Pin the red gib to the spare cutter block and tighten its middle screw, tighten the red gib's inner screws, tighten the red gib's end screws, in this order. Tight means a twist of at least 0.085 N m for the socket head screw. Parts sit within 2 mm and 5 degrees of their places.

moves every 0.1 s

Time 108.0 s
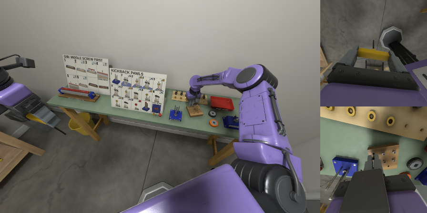C550 R557658391501600501598499519008e576556326 L408572298500600499597500475083e380534222

R496456478500494500500
R493463463500490500500e521463476
R491476449499486500500e523467473
R489488441499484499500e521472474
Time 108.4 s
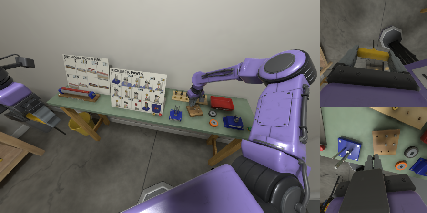C550 R554645378501600502595499532008e583542318 L408571298500600500597500475083e380533222

R487496438499480499500
R484499440499476500500
R480496449498469500500
R477491463498460500500e511496489
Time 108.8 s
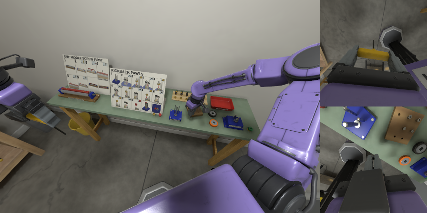C550 R548644357501600501579498562008e589534309 L408571298500600500597500475083e380534222

R475486478499453499500e510503495
R474484491499449500500e509508500
R474483498499447500500e504509504
R473482501499447500500e501509506
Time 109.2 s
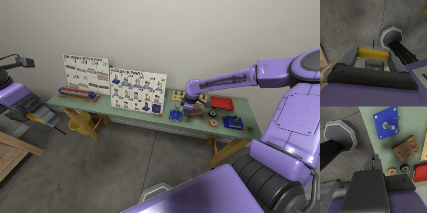C550 R537637353501600501524499597008e592536309 L408571298500600500597500475083e380533222

R473481502500447500500e499508507
R473480501500447500500e498507507
R474481501500447501500e497507507
R475482502500447501500e495507508
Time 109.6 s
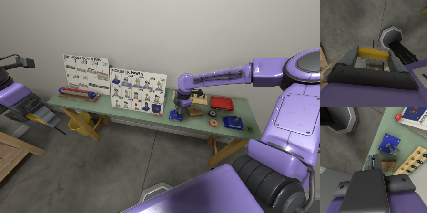C550 R527630353500600501457499590008e591538311 L408571298500600500597500475083e380534222

R475483502500448500500e493507509
R476484502500450500500
R479486501499457500500
R484489501499468500500
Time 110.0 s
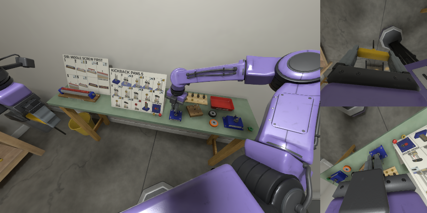C550 R519624354500600500413500549008e588541314 L408571298500600500597500475083e380534222

R490493501500480500500
hold
hold
R501500500500500501500
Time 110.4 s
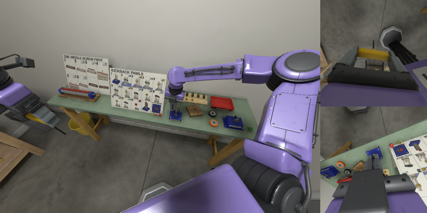C550 R517623354500600500407500538008e586541315 L408571298500600500597500475083e380534222

hold
hold
hold
B502500502
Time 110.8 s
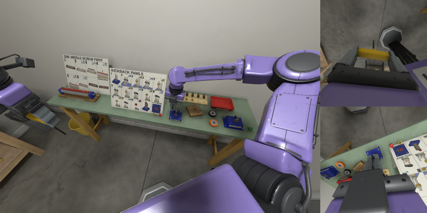C550 R517623354499600500407499538008e587541315 L408571298500600500597500475083e380534222

B508500508
B516500516
B525501525
R497501503 B533501533
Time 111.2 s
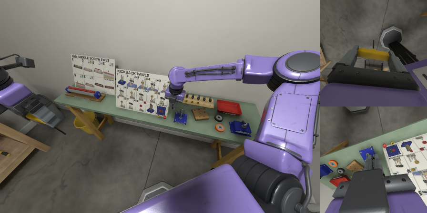C550 R517623354499600500407499538008e588541313 L408571298500600500597500475083e380534223

L497502503 B541501540
R497501502 L497501501 B548502546
B555503554
B560503560
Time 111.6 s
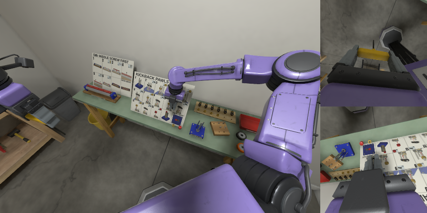C550 R517623354499600500407499538008e586541316 L408571298500600500597500475083e379534222

B564504563
B568504568
R498500500 B570504570
B571505571
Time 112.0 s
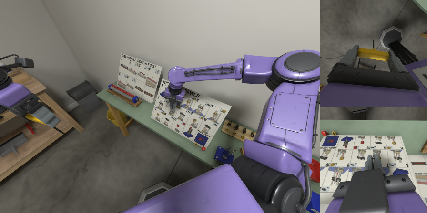C550 R517624354499600500407499538008e590541309 L408571298500600499597500475083e381534221

B572505573
B571505571
B569504568
B566504565
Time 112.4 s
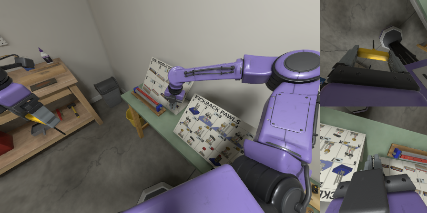C550 R517624354499600500407500538008e586541315 L408571298500600499597500475083e380534221

B562504562
B557504558
B551503550
B544502542
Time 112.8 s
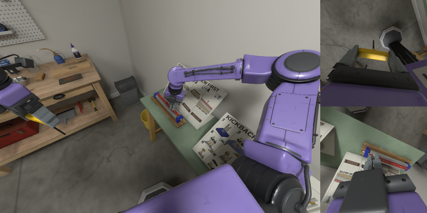C550 R517624353500600500407500538008e587541315 L408572298500600499597500475083e380534221

R502499498 B537502535
B529501529
B521501520
L502499498 B512501511
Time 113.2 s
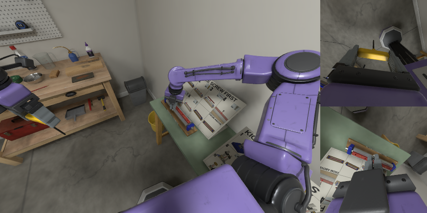C550 R517624353500600500407500538008e588541314 L408572298500600499597500475083e380534221

R502498497
L503498498
hold
L501499499
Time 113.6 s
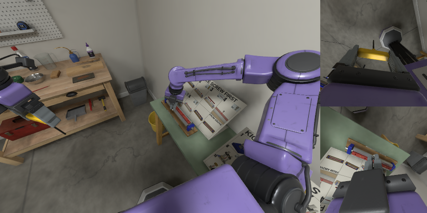C550 R517623354499600500407499538008e586541316 L408571298500600500597500475083e379534222

hold
hold
hold
hold
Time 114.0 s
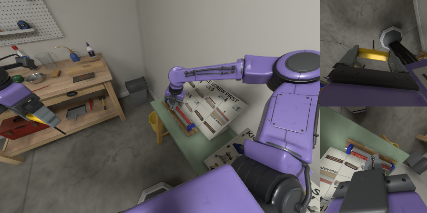C550 R517623353500600500407500538008e587541315 L408572298500600499597500475083e380534222

hold
hold
hold
R502504504500494500500 B500500500
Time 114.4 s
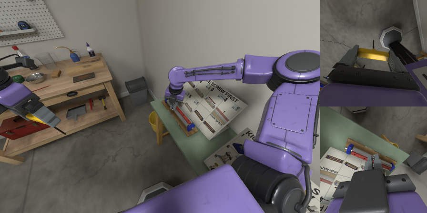C550 R517623354499600500407499538008e587541315 L408571298500600500597500475083e380534222

R506507508500487500500
R510513514500477500500
R514517520500468500500
R517521525500461500500
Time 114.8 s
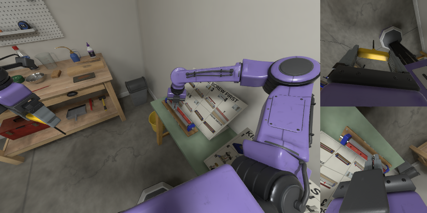C550 R521628359500600499400500506008e588545317 L408571298500600500597500475083e380534222

R518523528500458500500
R519524528500456500500
R519524528501456500500e505526506
R518522526501460501500e505525505
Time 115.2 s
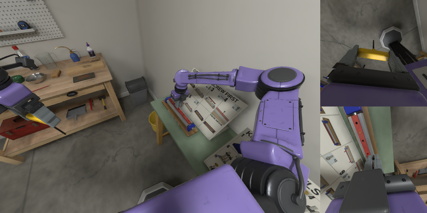C550 R529637369500600499412500452008e589554320 L408571298500600500597500475083e380534222

R517521523501466501500
R511520516500477500500
R506520508501488500500
R501513503
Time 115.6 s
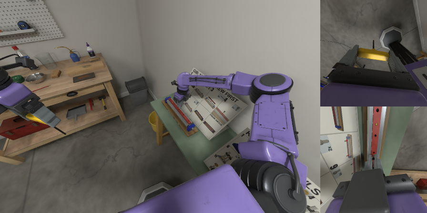C550 R532644375500600499428499431008e589561321 L408571298500600500597500475083e380534222

R500506500501499500500
hold
hold
hold
hold
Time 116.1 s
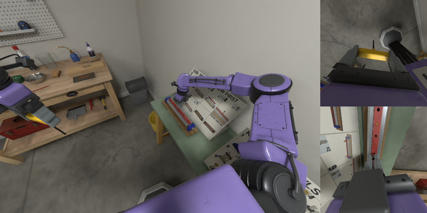C550 R533646375500600500429500430008e589561322 L408571298500600500597500475083e380534222

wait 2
R500501499
R500502499
R501504498
R501505499
